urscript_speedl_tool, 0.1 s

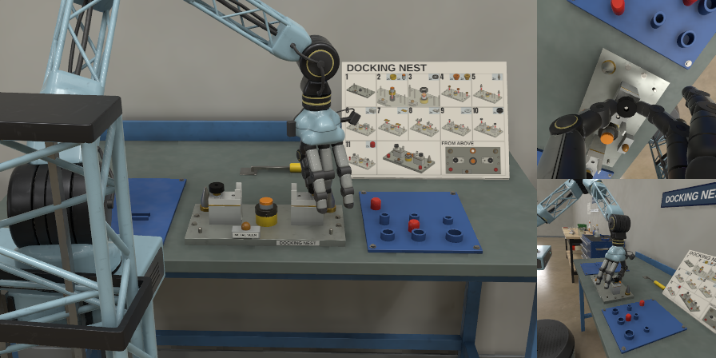R 94 652 1463, 1 100 0, 36 0 -93, 26, tips 0 -26 175, 30 95 176, 0 23 177, -30 95 176. Base. Camera 750, 0 40 92, 100 1 0

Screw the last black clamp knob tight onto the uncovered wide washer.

speedl(in_tool([0.000, 0.000, 0.000, 0.00, 0.00, 0.00]), a=5)
rq_move(240)
set_thumb([0.000, -0.150, 0.050])
set_index([0.000, 0.000, 0.000])
set_middle([0.000, 0.211, 0.080])
set_ring([0.000, 0.000, 0.000])
set_base([0.000, 0.000, 0.00])
